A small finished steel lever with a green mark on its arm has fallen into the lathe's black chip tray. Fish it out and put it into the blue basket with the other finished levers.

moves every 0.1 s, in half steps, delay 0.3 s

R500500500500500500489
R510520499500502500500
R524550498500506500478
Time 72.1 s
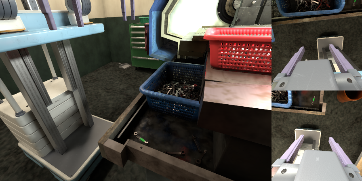C530 R450506351500600500454500411080e394402375 L490506447500600500453500411080e431401461

R542586494500510500500
R558612491500512500467
R565628491500512500500
R569634491500512500489
R571638492500512500500
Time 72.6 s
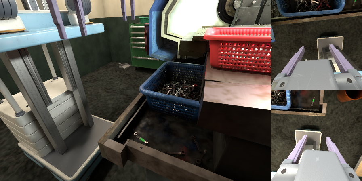C530 R454514350500600500451500413048e399404373 L490506447500600500454500411080e431401461

R571638492499512497500
R571638492499512497500
R569640491499510497500
R568640492499510497500
R567640491501512498500
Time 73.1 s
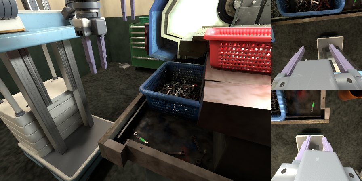C530 R468541349499600500444499417036e424417364 L490506447500600500453500411080e431401461

R566640493500512500500
R564640492500512500500
R558640494498512499500
R554640494499512497500
R541628496499512497500
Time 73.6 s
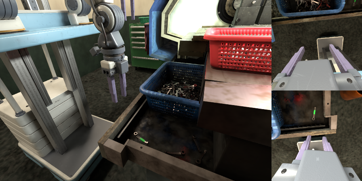C530 R481568347499600500437500422036e445439359 L490506447500600500453500411080e431401461

R529608498499512497500
R516574500
R509542500
hold
R503504499500502500500
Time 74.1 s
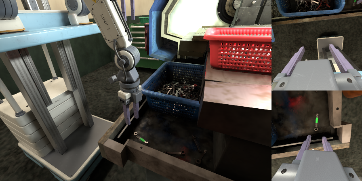C530 R490594346499600500431499427036e455464357 L490506447500600500453500411080e431401461

R500500500
hold
hold
R501522498
R503546495500498500500
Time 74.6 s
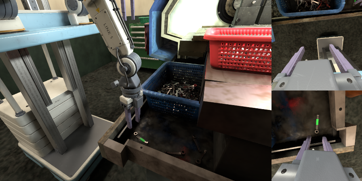C530 R491597346500600500430500429036e457470357 L490506447500600500454500411080e431401461

R503572495500496500500
R505580496
R503570499
R503554499
R500532500
hold
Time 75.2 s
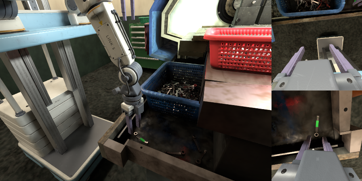C530 R492606346499600500431499428036e457478356 L490506447500600500453500411080e431401461

hold
R500500500500500500464
hold
hold
hold
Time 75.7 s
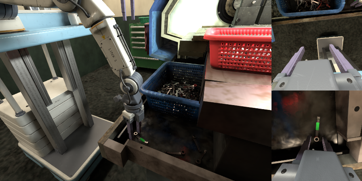C530 R492613346499600500431500427036e458485356 L490506447500600500453500411080e431401461

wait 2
R500482500
R502460501
R507428504500500496500
R512404511499500493500
R522384522500500491500
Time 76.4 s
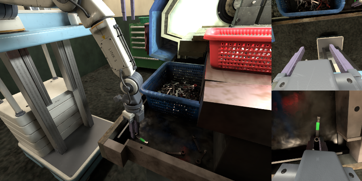C530 R492613346499600500431499427015e458485356 L490506447500600500453500411080e431401461

R532372534500500491500
R545370546500500491500
R556378559500500491500
R569398573499500490500
R582418587500500488500
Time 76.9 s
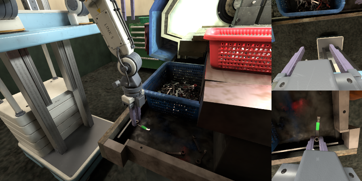C530 R495595348504600500431503427015e457467358 L490506447500600500454500411080e431401461

R591442599500500488500
R596462602501500489500
R588478593501500489500
R572488577501500489500
R546494549
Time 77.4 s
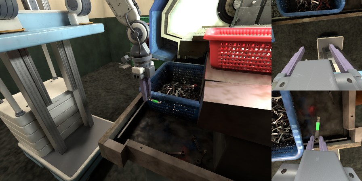C530 R508575362511599499432507427015e455455370 L490506447500600500453500411080e431401461

hold
R509500509
hold
hold
hold
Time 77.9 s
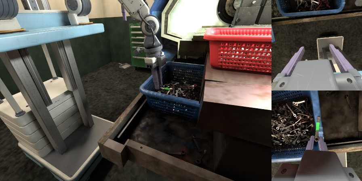C530 R521572376517599500432511427015e458459378 L490506447500600500453500411080e431401461

R511510525499500497500
R521524553501500494500
R534540586500500491500
R543550604501500489500
R545562612503500490500
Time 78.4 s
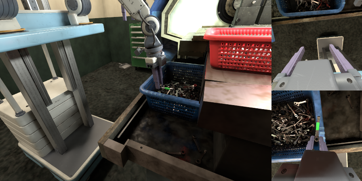C530 R522572377517599500432512428015e458459379 L490506447500600500454500411080e431401461

R544574610503500490500
R538594597503500490500
R531606579503500490500
R521602553502500492500
R513588530
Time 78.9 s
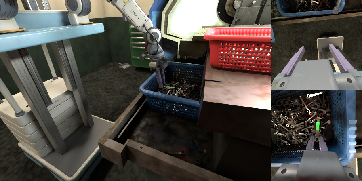C530 R530584398523597501433516428015e460472390 L490506447500600500453500411080e431401461

R507564513
R503544506
R501524503
R500512500
hold
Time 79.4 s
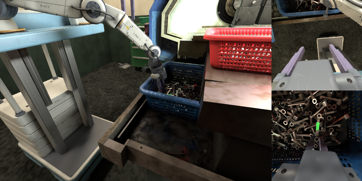C530 R534602407527596502433520428015e459494395 L490506447500600500453500411080e431401461

hold
hold
hold
R500500500500500500515
hold
hold
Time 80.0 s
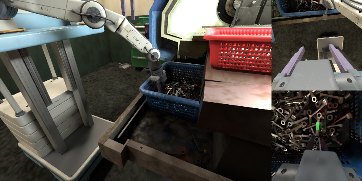C530 R534604407527596502434520428015e459499395 L490506447500600500454500411080e431401461

hold
R500488500
R500470500
R500438500500500500503
R497406501
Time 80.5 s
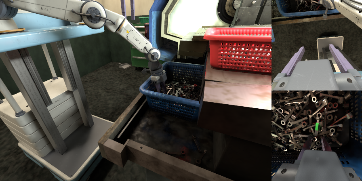C530 R534604407527596502434520428030e459499395 L490506447500600500453500411080e431401461

R491382500500500500522
R479370500
R463370497500500500519
R447374496
R438386493500500500507
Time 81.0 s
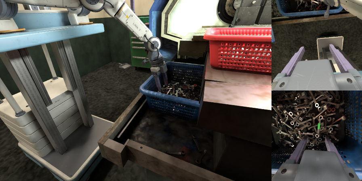C530 R534589407527596502434520428054e460484396 L490506447500600500453500411080e431401461

R436400492
R447426493
R466454495
R483480497
hold
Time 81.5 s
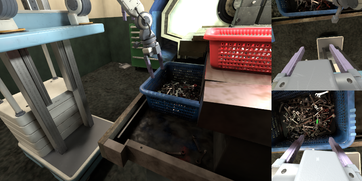C530 R523566406528596502434521428080e455455395 L490506447500600500453500411080e431401461

hold
hold
hold
hold
hold
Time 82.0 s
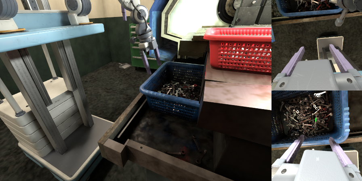C530 R520562405528596502434521428080e452448395 L490506447500600500453500411080e431401461

hold
hold
hold
hold
hold
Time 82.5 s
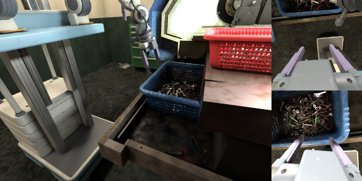C530 R520562405528596502434521428080e452448395 L490506447500600500453500411080e431401461

done
